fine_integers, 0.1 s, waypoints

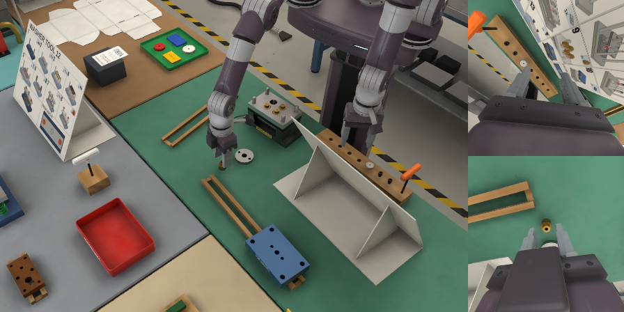R 574 -145 898, 0 0 -100, -37 -93 0, 40. L 401 198 1034, 0 0 -100, 50 -86 0, 60. Base. Camera 1348 444 1974, -55 -39 -74, -58 82 0
57447,-14539,89759,30845,-5922,-18,4029,40135,19788,103360,30310,8197,49,6026,0,0,0

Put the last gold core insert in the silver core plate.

57598,-14495,88164,30889,-5757,-11,4029,40146,19790,103355,30314,8199,55,6026,71,27,-1
